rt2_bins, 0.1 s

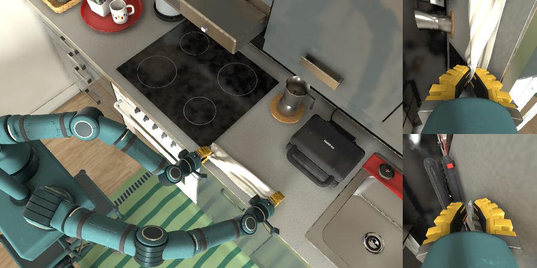R 670 -674 936, 92 -10 -37, -37 4 -93, 14. L 613 -357 934, 93 -5 -38, -37 2 -93, 0. Camera 170 -710 2226, 34 30 -89, 71 -71 3

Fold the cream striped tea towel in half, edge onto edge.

0 128 128 128 128 128 128 220 128 128 128 128 128 128 255
